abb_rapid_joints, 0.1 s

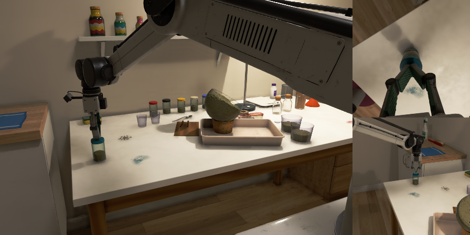R joints -19 73 113 0 90 128, 889 296 102, 0 0 -100, 95 -32 0, 0. Torso joints 360. Camera -87 360 455, 89 -35 -30, -37 -93 -2
MoveAbsJ [-19.1,73.3,113.1,-0.1,90.0,127.9], vmax, fine, tool0;
g_MoveTo 0.0;
Set_torso [360.3];

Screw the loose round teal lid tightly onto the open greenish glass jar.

MoveAbsJ [-19.1,70.2,110.4,-0.1,90.0,127.9], vmax, fine, tool0;
g_MoveTo 40.0;
